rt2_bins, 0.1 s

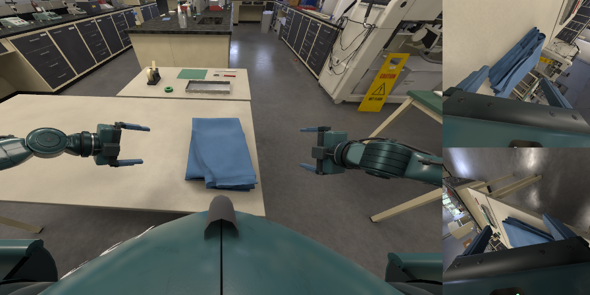R 438 -279 163, 73 20 -65, -66 -4 -75, 108. L 451 272 161, 51 -63 -59, 52 -32 79, 110. Base. Head 0 48. Camera 108 0 532, 67 0 -74, 0 -100 0

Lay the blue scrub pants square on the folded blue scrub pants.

1 128 128 128 128 128 128 6 128 128 128 128 128 128 0 128 128 128 128 128
